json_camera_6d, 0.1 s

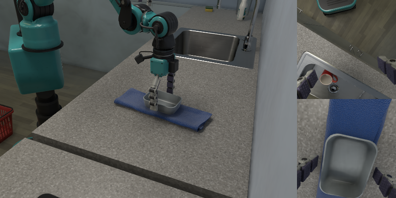R 47 6 875, 1 87 49, 49 -43 76, 108. L -23 -524 1416, -3 86 52, -39 -49 78, 116. Camera 1405, 3 -86 -52
{"right": {"position": [0.047, 0.006, 0.875], "rotation": [-0.873, -0.232, 0.429, 0.487, -0.434, 0.758], "gripper": 0.108}, "left": {"position": [-0.023, -0.524, 1.416], "rotation": [-0.919, 0.177, -0.352, -0.393, -0.487, 0.780], "gripper": 0.116}}

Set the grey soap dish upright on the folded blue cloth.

{"right": {"position": [0.047, 0.003, 0.873], "rotation": [-0.873, -0.230, 0.429, 0.487, -0.435, 0.757], "gripper": 0.108}, "left": {"position": [-0.024, -0.524, 1.416], "rotation": [-0.919, 0.176, -0.352, -0.392, -0.488, 0.780], "gripper": 0.116}}
